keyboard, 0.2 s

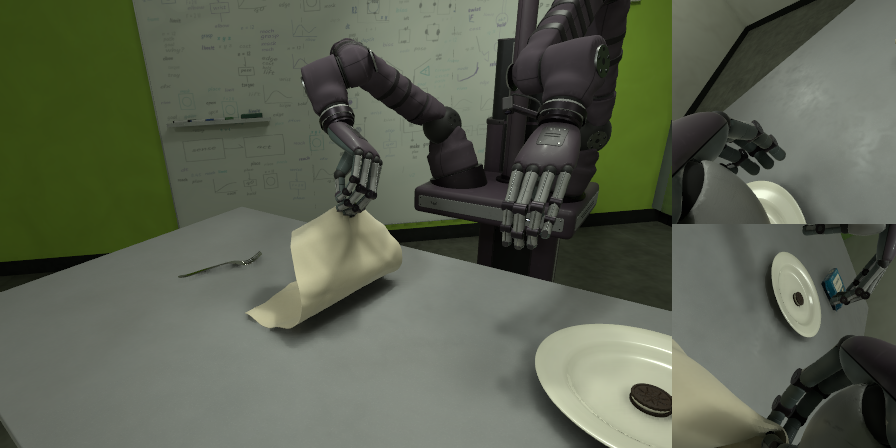R 7 242 715, -29 91 -30, 83 8 -56, 0, tips 15 37 138, 21 50 141, 4 49 140, -13 43 136, -27 46 121. L 281 241 595, 0 100 0, 64 0 76, 114, tips 15 24 137, 21 -109 141, 4 -109 141, -13 -110 136, -28 -111 118. Camera 432, -2 36 93, 100 5 0

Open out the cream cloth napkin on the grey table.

R> d19 f33 s17 k1 e1 l2
